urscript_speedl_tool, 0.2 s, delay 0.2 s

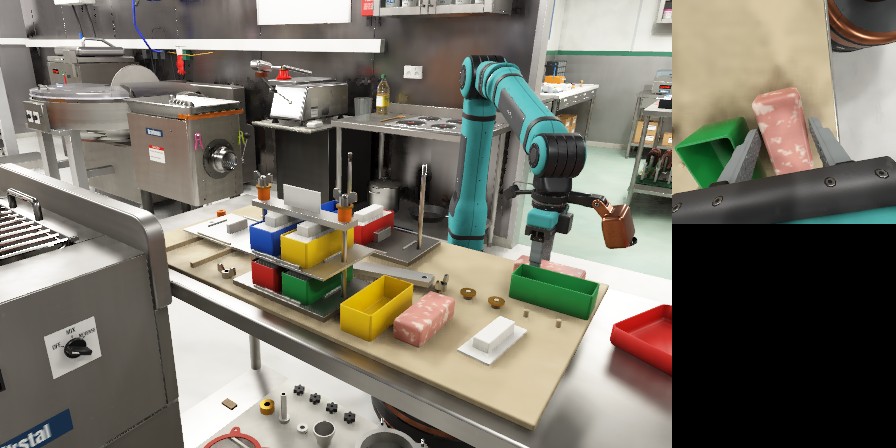R 421 415 910, 0 100 0, 62 0 79, 60. Base. Camera 465, 0 34 94, 100 -1 0

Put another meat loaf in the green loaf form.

speedl(in_tool([0.000, 0.000, 0.000, 0.00, 0.00, 0.00]), a=5)
rq_move(159)
set_base([0.000, 0.000, 0.00])
